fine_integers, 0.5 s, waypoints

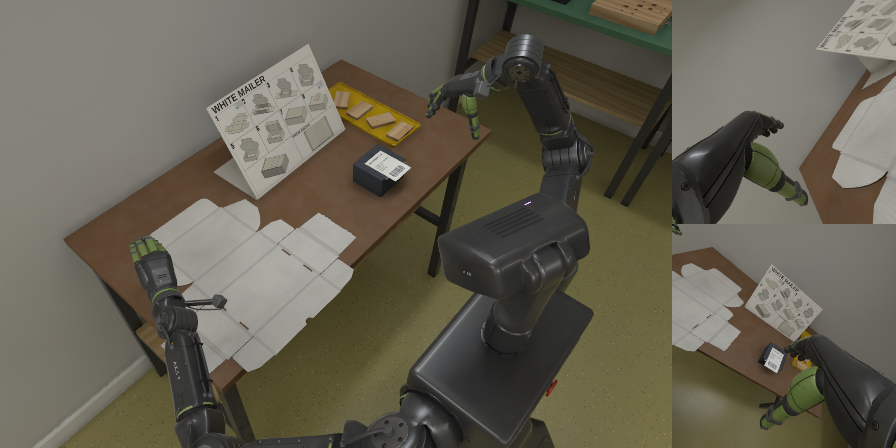R 372 -396 1262, 0 0 -100, 100 0 0, 96, tips 15 -12 123, 21 106 124, 4 106 125, -13 107 122, -28 104 102. L 747 206 1007, 75 -6 -66, -58 43 -69, 96, tips 15 12 123, 21 -106 124, 4 -106 125, -13 -107 122, -28 -104 102. Base. Camera -44 455 1984, 44 -49 -76, -75 -66 0
37228,-39552,126240,-22200,-22198,6,9600,1497,-1196,12309,2111,10564,12424,396,10617,12530,-1254,10667,12163,-2814,10435,10223,74702,20554,100664,-12399,20290,-6335,9600,1509,1202,12308,2109,-10569,12422,396,-10625,12529,-1255,-10686,12156,-2816,-10443,10219,0,0,0

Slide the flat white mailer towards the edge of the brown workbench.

37226,-39553,126240,-22198,-22191,-8,9600,1493,-1193,12310,2113,10562,12425,393,10616,12531,-1256,10666,12164,-2816,10434,10224,73251,23961,95466,-16571,20414,-7058,9600,1502,1196,12309,2112,-10565,12424,395,-10618,12530,-1257,-10691,12154,-2817,-10438,10222,-3,-6,-5
